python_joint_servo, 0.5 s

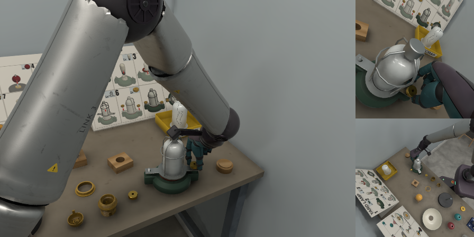R joints 17 37 -2 99 60 37 -104, 571 -55 59, 0 0 -100, 78 63 0, 3, tips 2 33 125, 28 57 126, 7 44 70, -10 41 62, -21 40 57. Torso joints 587. Camera 6 -278 558, 77 39 -50, 48 -87 6
arm.servo_j([0.290, 0.652, -0.030, 1.733, 1.043, 0.648, -1.819])
arm.gripper.move(0.003)
arm.move_thumb(0.002, 0.033, 0.125)
arm.move_index(0.028, 0.057, 0.126)
arm.move_middle(0.007, 0.044, 0.070)
arm.move_ring(-0.010, 0.041, 0.062)
arm.move_little(-0.021, 0.040, 0.057)
torso.move(0.587)

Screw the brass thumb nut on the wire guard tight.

arm.gripper.move(0.000)
arm.move_thumb(0.017, 0.038, 0.123)
arm.move_index(0.018, 0.053, 0.123)
arm.move_ring(-0.010, 0.041, 0.061)
